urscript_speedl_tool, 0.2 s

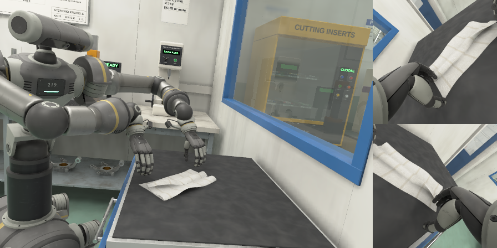R -107 340 846, 0 100 0, 61 0 -79, 48, tips 13 9 105, 18 70 105, 3 70 105, -10 70 102, -23 72 92. L 59 341 976, 0 100 0, -61 0 79, 48, tips 13 -9 105, 18 -70 105, 3 -70 105, -11 -70 102, -23 -72 92. Camera 383, 2 20 98, 99 -12 0

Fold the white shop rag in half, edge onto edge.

speedl(in_tool([-0.013, 0.004, -0.023, -0.05, 0.00, -0.14]), a=5) # right
rq_move(102) # right
set_thumb([0.000, 0.000, 0.000]) # right
set_index([0.000, 0.000, 0.000]) # right
set_middle([0.000, 0.000, 0.000]) # right
set_ring([0.000, 0.000, 0.000]) # right
set_little([0.000, 0.000, 0.000]) # right
speedl(in_tool([0.034, -0.042, -0.005, 0.02, 0.01, -0.13]), a=5) # left
rq_move(68) # left
set_thumb([0.000, 0.034, 0.000]) # left
set_index([0.000, -0.031, 0.000]) # left
set_middle([0.000, -0.033, 0.000]) # left
set_ring([0.000, -0.028, 0.000]) # left
set_little([0.000, -0.024, -0.007]) # left
